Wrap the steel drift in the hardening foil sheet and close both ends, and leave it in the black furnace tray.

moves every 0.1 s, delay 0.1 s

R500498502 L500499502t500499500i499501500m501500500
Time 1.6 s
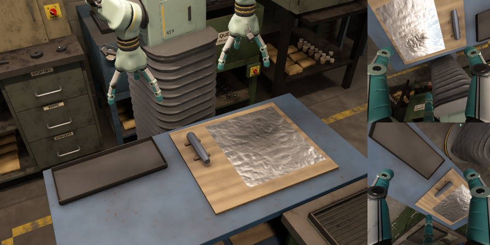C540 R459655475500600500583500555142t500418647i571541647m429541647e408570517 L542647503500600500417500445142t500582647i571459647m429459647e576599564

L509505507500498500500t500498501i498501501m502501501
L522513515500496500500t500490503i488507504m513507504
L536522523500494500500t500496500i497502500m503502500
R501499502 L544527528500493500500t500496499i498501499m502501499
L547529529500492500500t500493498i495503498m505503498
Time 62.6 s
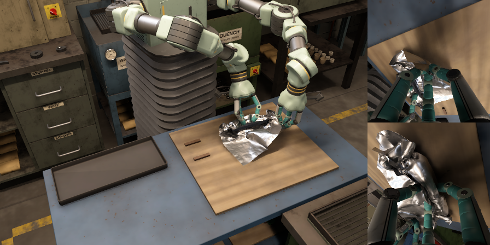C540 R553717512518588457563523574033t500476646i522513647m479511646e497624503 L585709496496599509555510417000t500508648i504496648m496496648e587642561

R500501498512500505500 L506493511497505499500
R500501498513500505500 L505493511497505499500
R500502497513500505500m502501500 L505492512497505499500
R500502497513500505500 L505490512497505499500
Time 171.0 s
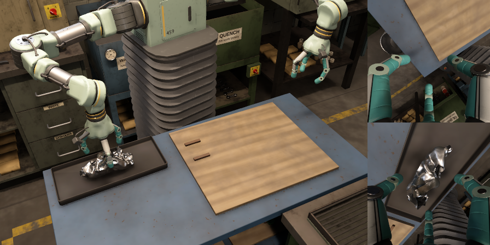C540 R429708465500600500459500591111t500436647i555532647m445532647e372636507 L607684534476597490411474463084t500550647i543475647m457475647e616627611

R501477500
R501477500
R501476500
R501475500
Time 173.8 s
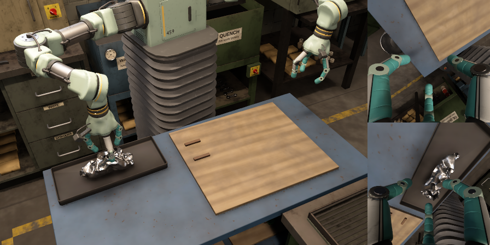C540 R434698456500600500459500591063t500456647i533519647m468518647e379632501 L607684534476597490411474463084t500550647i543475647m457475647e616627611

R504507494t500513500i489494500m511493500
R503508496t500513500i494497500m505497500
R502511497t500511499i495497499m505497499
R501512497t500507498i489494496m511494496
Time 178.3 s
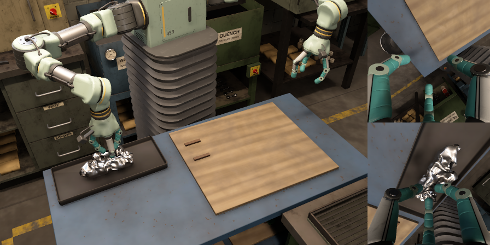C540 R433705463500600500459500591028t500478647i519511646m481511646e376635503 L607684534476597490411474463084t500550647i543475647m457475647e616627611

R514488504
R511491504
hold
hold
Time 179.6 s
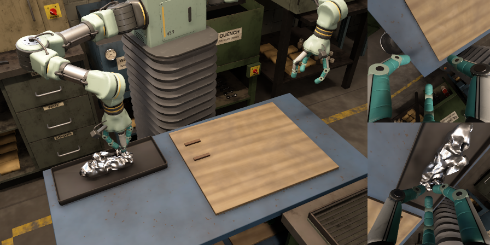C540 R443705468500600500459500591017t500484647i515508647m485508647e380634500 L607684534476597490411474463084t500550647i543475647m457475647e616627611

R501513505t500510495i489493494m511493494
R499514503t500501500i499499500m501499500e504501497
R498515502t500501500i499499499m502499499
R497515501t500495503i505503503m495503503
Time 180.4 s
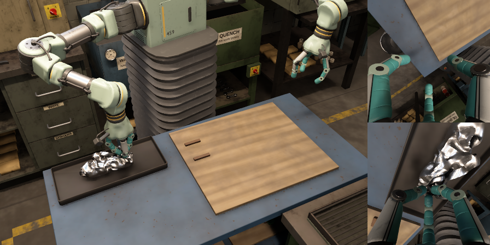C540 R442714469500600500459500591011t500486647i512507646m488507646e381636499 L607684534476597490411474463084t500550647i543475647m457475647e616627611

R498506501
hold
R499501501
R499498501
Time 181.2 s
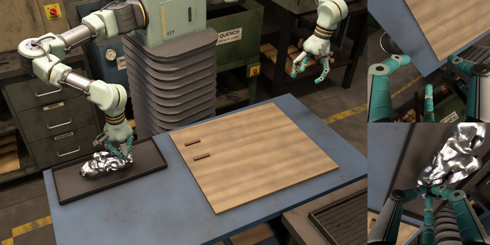C540 R442715469500600500459500591012t500486646i512507647m488507647e381636499 L607684534476597490411474463084t500550647i543475647m457475647e616627611

R499480501
R499481501
R498483500
R495485499501500498500
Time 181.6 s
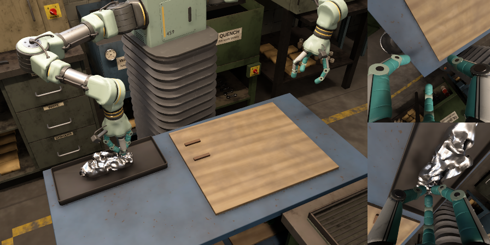C540 R441710469500600500459500591012t500486646i512507647m488507647e379635500 L607684534476597490411474463084t500550647i543475647m457475647e616627611

R491487497502499495500
R485489494503500494500
R479490491503500493500
R474491488503500493500
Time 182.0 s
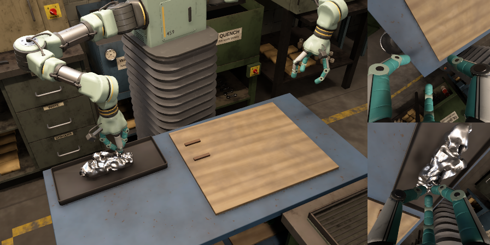C540 R439707468504600502458500591012t500486646i512507647m488507647e377635502 L607684534476597490411474463084t500550647i543475647m457475647e616627611

R471492485503500492500
R470493484503500492500
R469495484503500492500
R469496485503500492500
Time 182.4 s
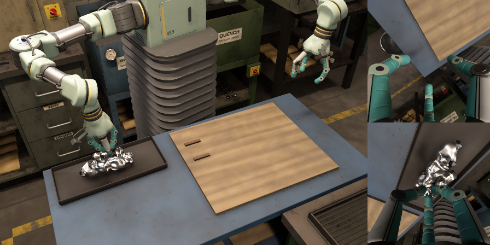C540 R430705463513599505459501591012t500486646i512507647m488507647e372637507 L607684534476597490411474463084t500550647i543475647m457475647e616627611

R469498485503500493500
R469500485503500493500
R469502484503500493500
R470504485503500492500
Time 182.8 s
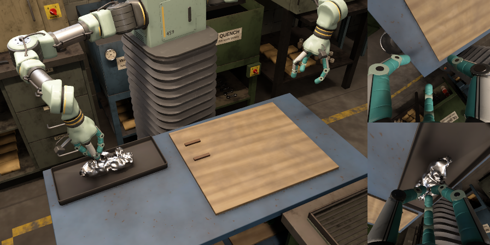C540 R421704458520598509459501591012t500486646i512507647m488507647e369638510 L607684534476597490411474463084t500550647i543475647m457475647e616627611

R472505486503500492500
R477506489503500492500
R482506492502500493500
R490506496
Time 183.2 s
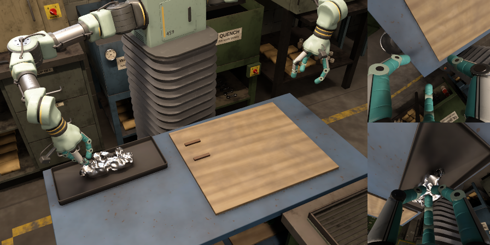C540 R413707454530595513459501591012t500486646i512507647m488507647e368639511 L607684534476597490411474463084t500550647i543475647m457475647e616627611

R495507499
R499508502500500499500
R501510503e504497495
R502511504
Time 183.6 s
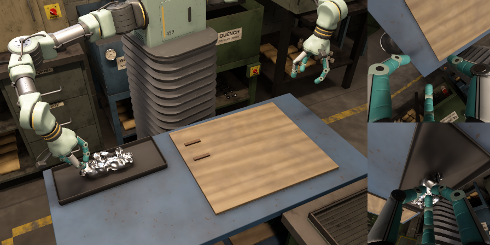C540 R412709453532594513459501591012t500486646i512507647m488507647e368640511 L607684534476597490411474463084t500550647i543475647m457475647e616627611

R503512504
R503512504
R504512504
R504511504
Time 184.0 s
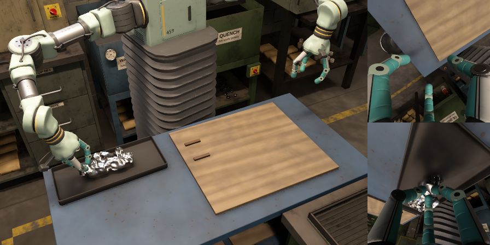C540 R412713454532594513459501591012t500486646i512507647m488507647e369639510 L607684534476597490411474463084t500550647i543475647m457475647e616626611

R503510504
R503507503
R502504503
hold
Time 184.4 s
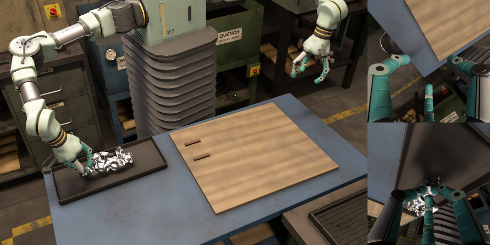C540 R413717455532594513459501591012t500486646i512507647m488507647e369640510 L607684534476597490411474463084t500550647i543475647m457475647e616626611

hold
hold
R499496501
R499493501
R498491500
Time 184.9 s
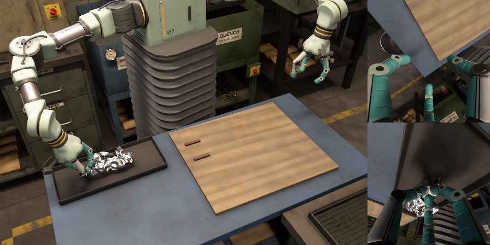C540 R413717455532594513459501591012t500486646i512507647m488507647e369640510 L607684534476597490411474463084t500550647i543475647m457475647e616626611

R498489500
R497488500
R497487500
R496487500
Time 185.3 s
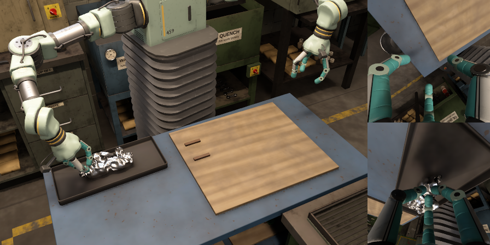C540 R412714454532594513459502591012t500486646i512507647m488507647e369639510 L607684534476597490411474463084t500550647i543475647m457475647e616626611

R496486500
R496486499
R495485499t500495500i504502500m496502500
R495484499500500502500t500492500i507504500m493504500
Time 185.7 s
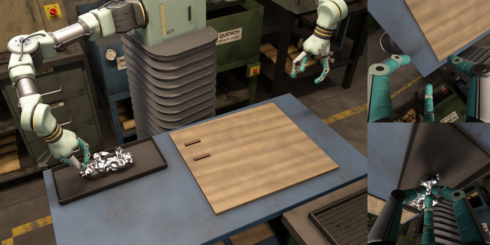C540 R411710454532594513459502591012t500486646i512507647m488507647e368639511 L607684534476597490411474463084t500550647i543475647m457475647e616626611

R495483500499500504500t500496500i503502500m497502500
R495482500498500505500t500491500i508505500m492505500
R495481500497500506500t500496500i504502500m496502500
R495480500497500506500t500489500i510506500m490506500
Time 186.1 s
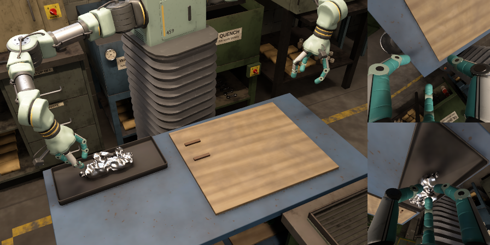C540 R409705453528595512459501591031t500476646i520512646m480512646e367639512 L607684534476597490411474463084t500550647i543475647m457475647e616626611

R494478500497500506500t500497500i504502500m496502500
R494478501498500506500t500490500i509505500m491505500
R494478502498500506500t500497500i504502500m497502500
R494477502498500506500t500489500i510506500m491506500
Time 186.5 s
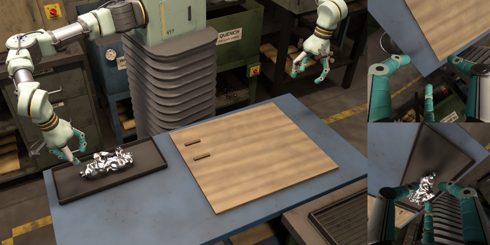C540 R407700453523597509459501591047t500468647i527516647m473516647e367638513 L607684534476597490411474463084t500550647i543475647m457475647e616626611

R495476503498500506500t500497500i503502500m497502500
R495473503498500506500t500490500i509505500m491505500
R495471503498500505500t500497500i503502500m496502500
R495471503498500505500t500490500i510505500m490506500
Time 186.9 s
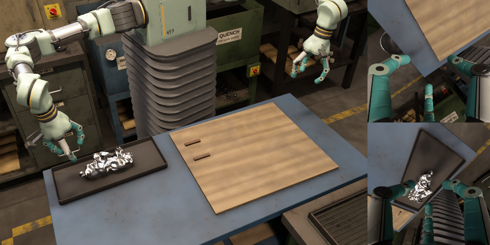C540 R406693453517598507459501591065t500459647i535520647m465520647e366638513 L607684534476597490411474463084t500550647i543475647m457475647e616626611

R496471503498500505500t500497500i503502500m497502500
R496473504498500505500t500490500i509505500m491505500
R497476504498500505500t500496500i503502500m497502500
R497481504498500505500t500489500i509505500m491505500
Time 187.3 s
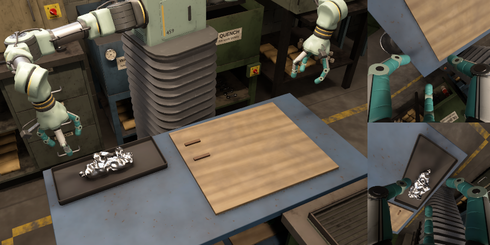C540 R404685454512599505459501591082t500451647i542524647m458524647e366637514 L607684534476597490411474463084t500550647i543475647m457475647e616626611

R498486504498500505500t500484500i514508500m486508500
Rt500479500i520512500m480512500
Rt500478500i522513499m478513499
Rt500487500
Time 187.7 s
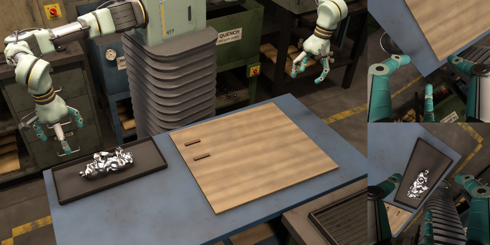C540 R403681454507600503459500591131t500427647i563537647m436537647e366636514 L607684534476597490411474463084t500550647i543475647m457475647e616626611

Rt500493500
Rt500495499i502501500m498501500
Rt500497499
Rt500499500
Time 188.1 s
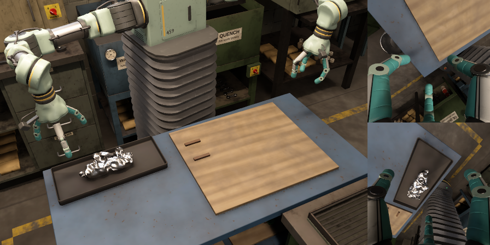C540 R403681454507600503459500591142t500418647i571541646m429541646e366636514 L607684534476597490411474463084t500550647i543475647m457475647e616626611

hold
hold
hold
hold
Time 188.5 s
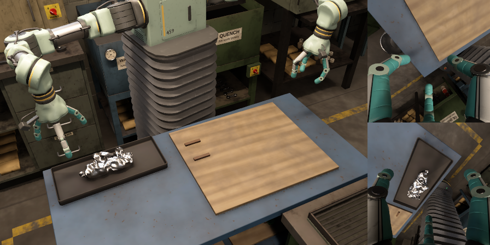C540 R403681454507600503459500591142t500418647i571541646m429541646e366636514 L607684534476597490411474463084t500550647i543475647m457475647e616626611

hold
hold
hold
hold
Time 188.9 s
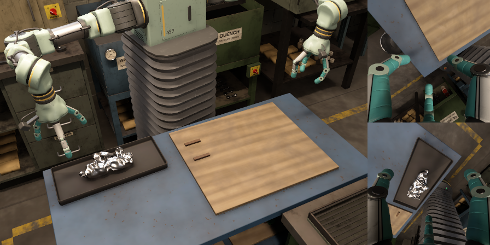C540 R403681454507600503459500591142t500418647i571541646m429541646e366636514 L607684534476597490411474463084t500550647i543475647m457475647e616626611

done
